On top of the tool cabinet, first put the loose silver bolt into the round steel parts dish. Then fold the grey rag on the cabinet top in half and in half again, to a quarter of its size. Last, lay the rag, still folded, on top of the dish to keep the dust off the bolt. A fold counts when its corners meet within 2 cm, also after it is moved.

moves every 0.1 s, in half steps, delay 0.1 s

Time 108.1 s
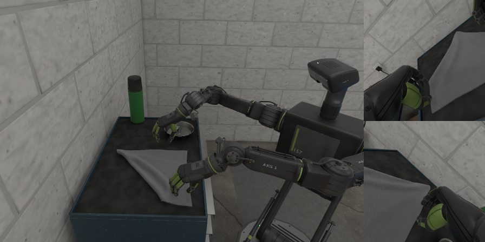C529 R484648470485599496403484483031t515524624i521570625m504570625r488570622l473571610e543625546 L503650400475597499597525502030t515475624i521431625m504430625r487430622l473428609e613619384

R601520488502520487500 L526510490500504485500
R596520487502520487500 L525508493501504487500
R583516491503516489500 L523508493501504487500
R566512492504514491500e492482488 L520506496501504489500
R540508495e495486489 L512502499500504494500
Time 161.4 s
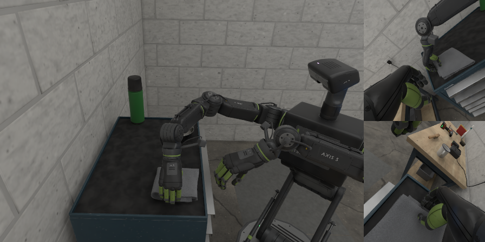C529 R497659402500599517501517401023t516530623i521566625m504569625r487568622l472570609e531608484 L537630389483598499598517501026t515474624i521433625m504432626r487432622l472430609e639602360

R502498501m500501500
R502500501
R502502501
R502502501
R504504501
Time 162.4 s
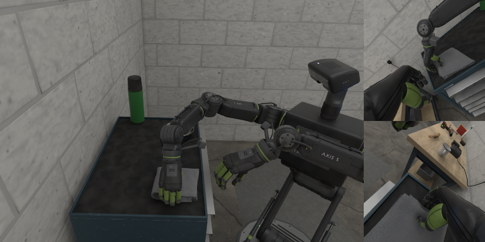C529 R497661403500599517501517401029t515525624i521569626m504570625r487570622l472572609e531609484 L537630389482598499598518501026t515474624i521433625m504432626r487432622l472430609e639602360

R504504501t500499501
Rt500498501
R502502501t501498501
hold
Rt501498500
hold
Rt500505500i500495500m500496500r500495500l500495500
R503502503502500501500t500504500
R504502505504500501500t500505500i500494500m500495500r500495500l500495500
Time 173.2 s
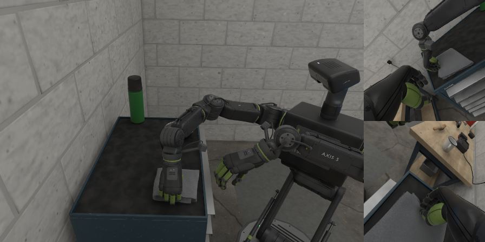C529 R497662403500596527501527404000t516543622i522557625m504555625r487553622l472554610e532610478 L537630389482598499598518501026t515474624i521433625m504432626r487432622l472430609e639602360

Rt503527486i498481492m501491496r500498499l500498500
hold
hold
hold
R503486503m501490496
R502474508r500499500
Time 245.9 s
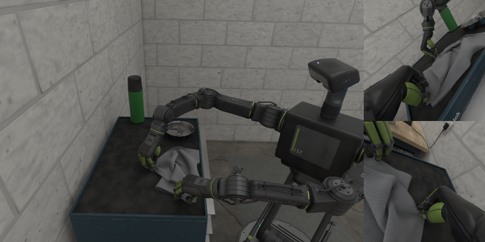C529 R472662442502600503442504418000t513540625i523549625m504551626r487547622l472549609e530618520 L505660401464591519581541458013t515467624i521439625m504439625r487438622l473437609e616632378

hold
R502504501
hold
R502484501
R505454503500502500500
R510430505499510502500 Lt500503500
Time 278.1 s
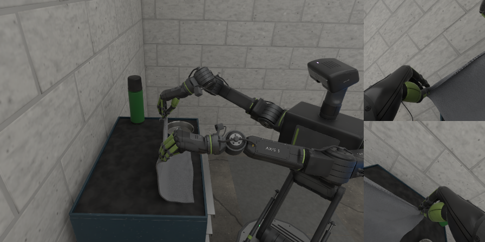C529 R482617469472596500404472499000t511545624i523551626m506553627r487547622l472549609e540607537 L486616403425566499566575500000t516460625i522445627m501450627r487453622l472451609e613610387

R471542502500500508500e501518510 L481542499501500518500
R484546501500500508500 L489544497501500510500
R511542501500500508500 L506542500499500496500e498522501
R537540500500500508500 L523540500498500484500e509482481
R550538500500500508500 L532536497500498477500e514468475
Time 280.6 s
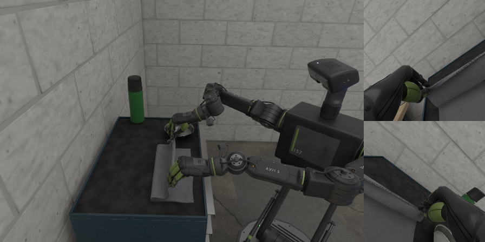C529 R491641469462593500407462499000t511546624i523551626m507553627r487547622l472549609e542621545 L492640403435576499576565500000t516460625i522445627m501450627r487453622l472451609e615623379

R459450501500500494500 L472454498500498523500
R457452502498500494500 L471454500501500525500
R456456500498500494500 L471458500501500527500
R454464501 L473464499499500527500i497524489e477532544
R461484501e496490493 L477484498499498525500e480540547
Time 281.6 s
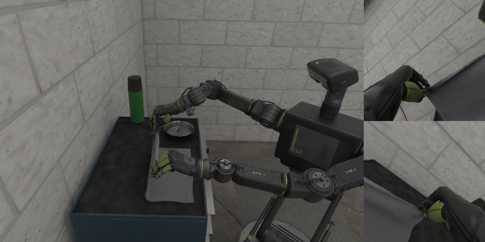C529 R475634469465594500406465499000t511546624i523551626m507553627r487547622l472549609e540615540 L480634403416554499554584501000t516459625i523444627m502451627r487453622l472451609e609636392

R552540500500502506500 L537538500499500469500
R554538501500500506500 L541538499499500467500
R554534501 L541534499499500469500e516452475
R552532500501500502500 L541530499500500471500e515468479
R548528499 L541528499501500475500e510476483
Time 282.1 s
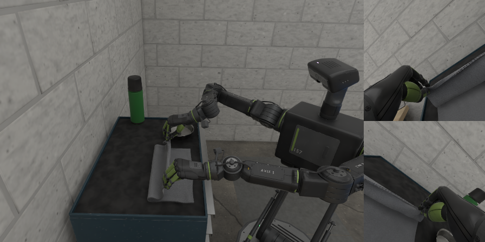C529 R489645469460592499408460500000t511546624i523551626m507553627r487547622l472549609e542621544 L490644402433574499574567501000t516459625i523445627m502452627r487453622l472451609e613625382

R542526501 L539526499500500479500e510490483
R537522500501500496500 L535522500499500484500m503511493e508506483
R533520499 L532518501500500485500e508516485
R523514500 L523512500e504512491
R511504501499500498500 Le499504498
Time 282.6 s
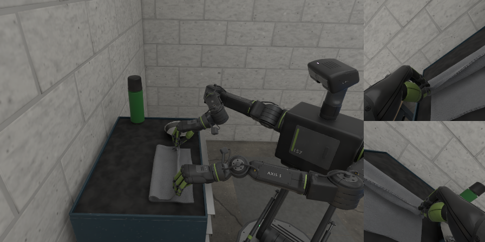C529 R498652468462592500408462499000t511546624i523551626m507553627r487547622l472549609e543623545 L499652402446584499584554501000t518459625i523444627m507450627r487453622l472451609e617624376

L504496501
hold
L504498501499500498500
R506502500 L510502499
R508508500 L519506501
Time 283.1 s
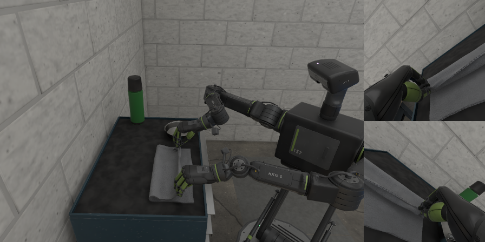C529 R499653469463593500407463500000t511546624i523551626m507553627r487547622l472549609e543624546 L499652403447585499585553501000t518459625i523444627m507450627r487453622l472451609e617624375

R511510501 L523512502
R513510501 L525512501e512526482
R513512501502498499500 L526512503500502500500e512532482
R511512501 L525512501e512526482
R509506502 L517508501e510516491
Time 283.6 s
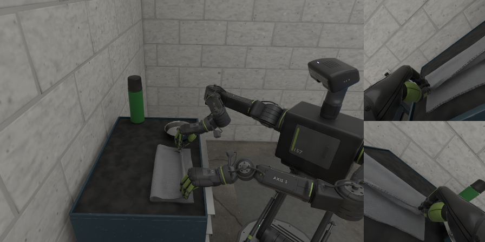C529 R501656469463593500407463499000t511546624i523551626m507553627r487547622l472549609e543624546 L505656403447585500585553500000t518459625i523444627m507450627r487453622l472451609e620629371

R506500500
L504496501
R502498499
hold
Rt508532483i496479490m498487493 Lt501466482i496524490
Rt507519491i497489495m498494496r500506500l499506501 Lt500478489i497514494m498506495r500494500l499494501
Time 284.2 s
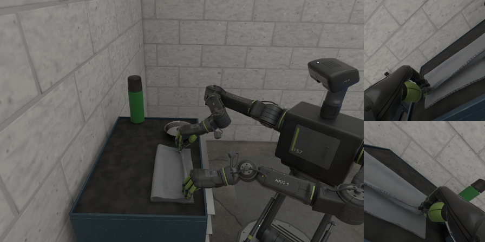C529 R501657469463593500407463499000t511546624i523551626m507553627r487547622l472549609e543625546 L506657403448585500585552500000t518459625i523444627m507450627r487453622l472451609e622631369

Rt505495499i499507500m499508499r500513500l498515501 Lt497500497i498498498m497491498r499483502l499485501
Rt506484501i499516500m501514499r500516500l500517500 Lt497514500i498490499m498486499r500483500l500482501
Rt506478501i500518499r500516500l501513499 Lt497517500i499488498m499481500r501489499l501488500
Rt504480501i499514499m500510499r500509500l501506499 Lt497517501i499488498m499485500r501492499l501494499
Rt500491501i500505500m500504500r500505500l501505499 Lt499506501i500495500m500494500l501496499
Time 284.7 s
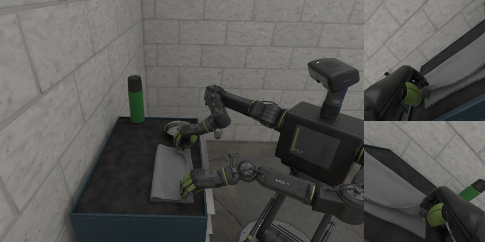C529 R501657469463593500407463499016t515533624i521564626m504564626r487564622l472566610e543625546 L506657403448585499585552500018t516469624i521436626m504437625r487436622l472434610e622631369

Rt500498501i500500501m500502500 Lt500501500
Ri500498500 Li500502501m500502500
Lt500499500l500499500
hold
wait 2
R504478499 L516498499
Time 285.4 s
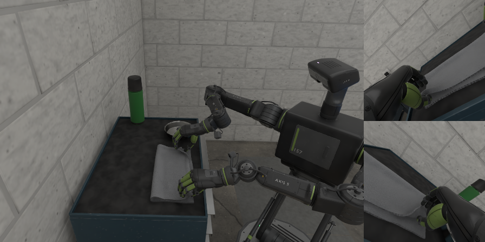C529 R501657469463593500407463499029t515525625i521568625m504569625r487569622l473571609e543625546 L506657403448585499585552500029t515475624i521432626m504432625r488431622l472429609e622631369

R502462499 L529496500
R499462498502492493500 L533494499499500498500
R495474497504484484500 L525492501500500494500
R489486497507480479500 L515492500501500489500
R486496496508476477500 L506492500501500489500
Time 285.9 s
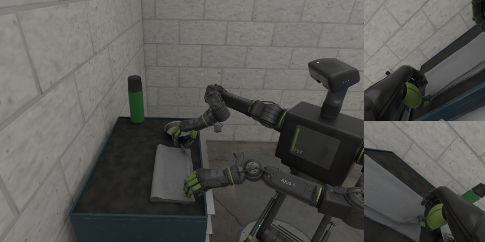C529 R501651468468595500405468493029t515525625i521568625m504569625r487569622l473571609e544624547 L512656403449586500586551500028t515475624i521432626m504432625r488431622l472429609e625630366

R488498493508474477500 L502490501499500490500
R488498493506474477500 L504490501499500490500
R488498493506474477500 L504490499499500488500
R490500493508474477500 L504490499501500487500
R490500493508474477500 L504488501501500489500
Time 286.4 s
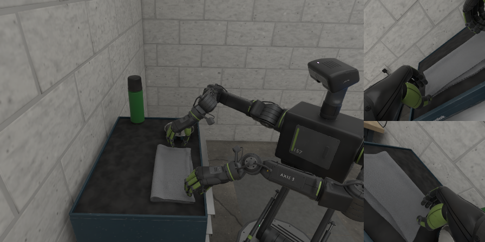C529 R497651467489599502405490469029t515525625i521568625m504569625r487569622l473571609e544623547 L513655403458591500591542501028t515475624i521432626m504432625r488431622l472429609e623624368

R488500493508476477500 L504490501499500490500
R488498493506476477500 L504490501499500490500
R488500493508474477500 L504490501499500490500
R490500493508474477500 L504490501501500489500
R490500493506476477500e487472470 L504490501501500489500
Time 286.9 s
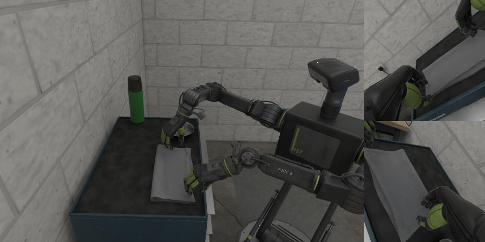C529 R494652465510599510416513448029t515525625i521568625m504569625r487569622l473571609e540619541 L513653404468595500595532501028t515475624i521432626m504432625r488431622l472429609e621620370

R495498495504486486500
hold
hold
hold
R504496505493488504500t500497500i500504501m500504500r500504500l500504500 L513486494499498498500
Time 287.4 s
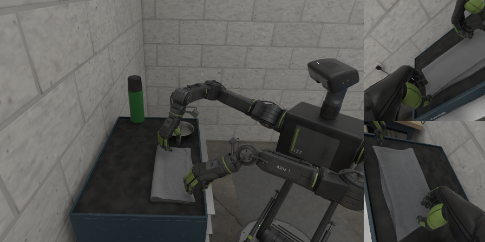C529 R493652464519597515424524440029t515525625i521568625m504569625r487569622l473571609e539615537 L514652404473596500596527501028t515475624i521432626m504432625r488431622l472429609e620619372

R503496512487476506500 L523474487e510476491
R504496515486470508500i500503500 L529468485499500498500
R506494515486470508500 L529470485499500496500
R506494515487470506500 L527470486
R504494513487470506500 L525470487501500496500
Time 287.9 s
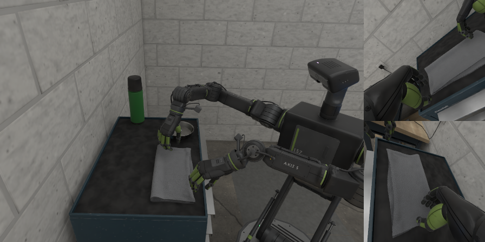C529 R493651467511599508437514424035t515522625i521572625m504572626r487573622l473575609e541620543 L519647401475597500597525501028t515475624i521432626m504432625r488431622l472429609e624615369

R504496513486470508500 L525472487
R504498515486470508500 L527472486499500496500
R504500515485470506500 L527474486
R504500515485470506500 L527478486499500496500
R504502513485470506500 L527480486
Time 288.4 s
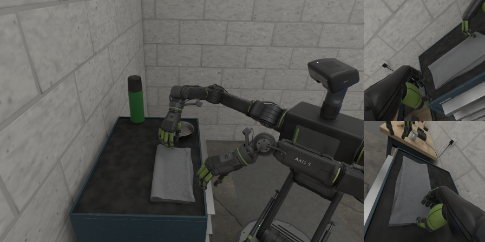C529 R493651470504600498460500408035t515522625i521572625m504573626r487573622l473575609e545626549 L525639397478597499597522501028t515475624i521432626m504432625r488431622l472429609e628611365

R504504513488472508500 L527480486501500496500
R504504515488472508500 L525482487
R504504515485470506500 L527482486499500496500
R504504515485470506500 L527482486499500496500
R504504513488472508500 L525482487
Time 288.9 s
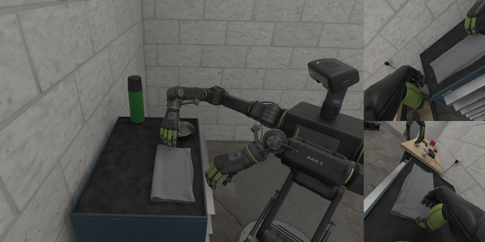C529 R493653474500599485487486402035t515522625i521572625m504573626r487573622l473575609e547629552 L532635394481598499598519501028t515475624i521432626m504432625r488431622l472429609e633609362

R502502508493482504500 L516488491501500498500
hold
hold
hold
R506510498508500500500
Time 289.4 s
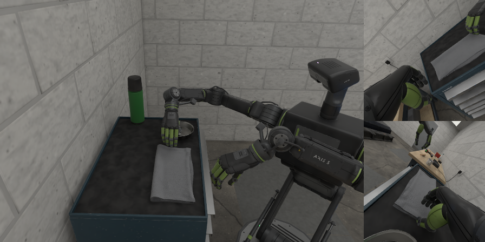C529 R493654475500598480501480402035t515522625i521572625m504573626r487573622l473575609e548629552 L535633392483598500598517501028t515475624i521432626m504432625r488431622l472429609e635608360

R509522493517500501500
R507530494516500499500
R505528496508500500500
R504516499
hold
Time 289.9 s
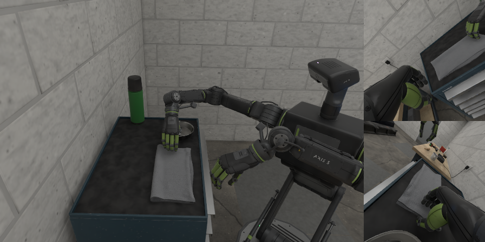C529 R493660475500599489501489401035t515522625i521572625m504573626r487573622l473575609e546629551 L535633392483598500598517501028t515475624i521432626m504432625r488431622l472429609e635608360

R502498501
hold
L504498499
R504500499
R504502499
R502502499
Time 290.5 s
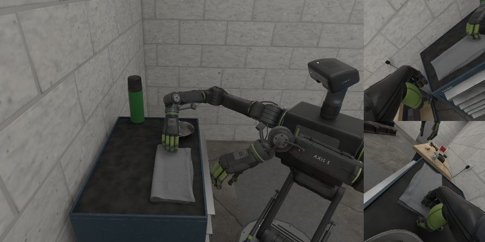C529 R493661475500599489501489401035t515522625i521572625m504573626r487573622l473575609e547629551 L535633392483598500598517501028t515475624i521432626m504432625r488431622l472429609e635608360

R502504499
R504504499
R504504499
hold
Ri500501500
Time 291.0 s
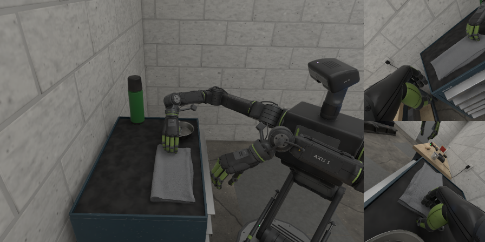C529 R493662475500599489501489401035t515522625i521572625m504572625r487573622l473575609e547629551 L535633392483598500598517501028t515475624i521432626m504432625r488431622l472429609e635608360

Rt500499499
R504504501
Rm501500500
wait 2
R504504499t500503501i500496500m500495500r500494500l500495500
R503504497498500501500
R503504497i500495500m499495500r500494500l500495500
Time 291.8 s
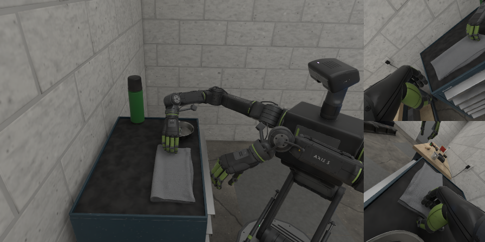C529 R493662474500599489501489401035t515521624i521570625m504570625r487570622l473572609e547629551 L535633392483598500598517501028t515475624i521432626m504432625r488431622l472429609e635608360

R503504497496500499500t500506500i500495500m500495500r500494500l500495500
R503504495496500499500t500506500i500495500m500495500r500494500l500495500
R501504496496500499500t501507500i500495500m500495500r500494500l500495500
R503504495496500499500t500507500i500495500m500495500r500494500l500496500
R503504495496500499500t500507500i500495500m500495500r500494500l500496500
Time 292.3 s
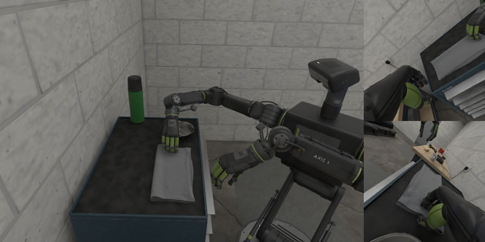C529 R493662473500599486501486401022t515526625i521563625m504563625r487561622l473564609e547629551 L535633392483598500598517501028t515475624i521432626m504432625r488431622l472429609e635608360

R503504495494500502500t500507500i500495500m500495500r500494500l500496500
R503502497494500502500t500507500i500494500m500494500r500494499l500496500
R503502497t500507500i500494500m500494500r500494499l500496500
Rt500507500i500494500m500494500r500494500l500496500
R502504501t500508499i500493499m500494499r500495500l500496500
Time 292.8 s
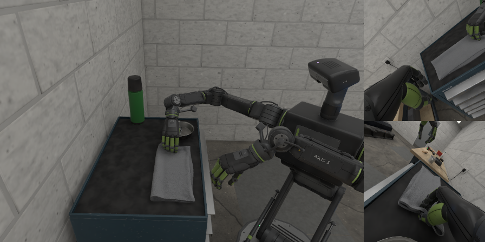C529 R493662472500598482501482402007t515534625i521556626m504556626r487551621l473558609e547630551 L535633392483598500598517501028t515475624i521432626m504432625r488431622l472429609e635608360

Rt500510499i500492499m500493499l500496500
Rt500506499i500494499m500495499l500496500
Rt502520493i499490496m500494497l500494500
Rt503534486i498482493m501490495
R502504501t505543478i497477489m501488493
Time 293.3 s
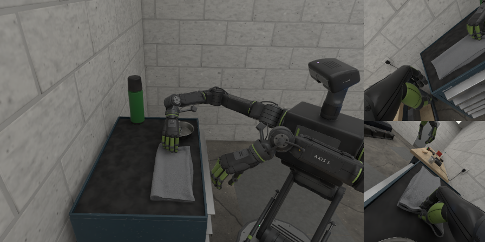C529 R493662472499598481501481402003t514535626i521552626m504553626r487547622l472551609e547630551 L535633392483598500598517501028t515475624i521432626m504432625r488431622l472429609e635608361

hold
Rt505542479
hold
hold
R503486497
R502474493
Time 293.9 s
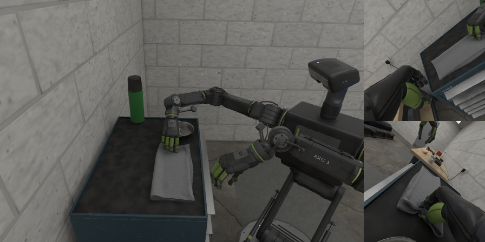C529 R493662472499598481501481402000t515537626i523553626m503552626r487547622l472549609e547630551 L535633392483598500598517501028t515475624i521432626m504432625r488431622l472429609e635608361

R504466491
R504462491
R504460491
R504464491
R503476495
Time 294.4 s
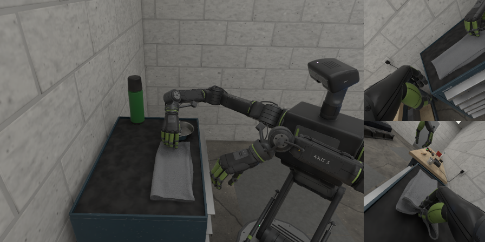C529 R493654470500598482501482402000t515537626i523553626m503552626r487547622l472549609e546627549 L535633392483598500598517501028t515475624i521432626m504432625r488431622l472429609e635608360

hold
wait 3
R504498499
hold
hold
R504472478504500499500
